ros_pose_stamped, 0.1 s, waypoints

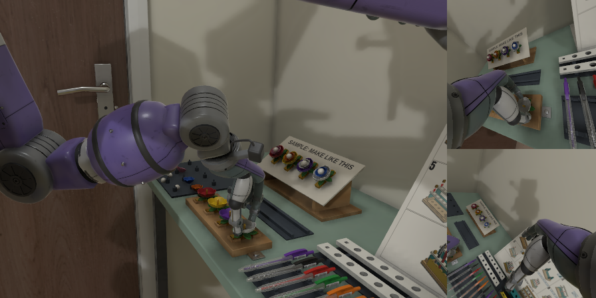R 493 -163 372, 0 0 -100, 95 30 0, 96, tips 15 -12 123, 21 106 124, 4 106 125, -13 107 122. L 440 39 39, -1 0 -100, -89 -45 1, 22, tips 15 -21 124, 15 -72 126, 6 -44 72, -10 -40 64. Base. Camera 83 -458 339, 51 82 -27, 85 -53 1
right_pose: {position: {x: 0.4932, y: -0.1630, z: 0.3718}, orientation: {x: 0.591, y: 0.807, z: -0.001, w: 0.001}}
right_gripper: {position: 0.0960}
right_thumb: {thumb_x: 0.0150, thumb_y: -0.0120, thumb_z: 0.1231}
right_index: {index_x: 0.0211, index_y: 0.1057, index_z: 0.1242}
right_middle: {middle_x: 0.0040, middle_y: 0.1062, middle_z: 0.1253}
right_ring: {ring_x: -0.0125, ring_y: 0.1067, ring_z: 0.1216}
left_pose: {position: {x: 0.4403, y: 0.0394, z: 0.0386}, orientation: {x: 0.852, y: -0.523, z: -0.003, w: 0.003}}
left_gripper: {position: 0.0218}
left_thumb: {thumb_x: 0.0154, thumb_y: -0.0209, thumb_z: 0.1245}
left_index: {index_x: 0.0152, index_y: -0.0718, index_z: 0.1257}
left_middle: {middle_x: 0.0059, middle_y: -0.0436, middle_z: 0.0723}
left_ring: {ring_x: -0.0100, ring_y: -0.0404, ring_z: 0.0642}
base: {forward: 0.0000, left: 0.0000, turn_left: 0.000}

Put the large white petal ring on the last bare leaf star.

right_pose: {position: {x: 0.4923, y: -0.1639, z: 0.3720}, orientation: {x: 0.589, y: 0.808, z: -0.001, w: 0.000}}
right_thumb: {thumb_x: 0.0149, thumb_y: -0.0119, thumb_z: 0.1231}
left_pose: {position: {x: 0.4401, y: 0.0396, z: 0.0380}, orientation: {x: 0.855, y: -0.519, z: -0.002, w: 0.003}}
left_gripper: {position: 0.0224}
left_thumb: {thumb_x: 0.0154, thumb_y: -0.0199, thumb_z: 0.1244}
left_middle: {middle_x: 0.0058, middle_y: -0.0437, middle_z: 0.0730}
left_ring: {ring_x: -0.0100, ring_y: -0.0404, ring_z: 0.0646}
base: {forward: -0.0006, left: 0.0006, turn_left: 0.000}
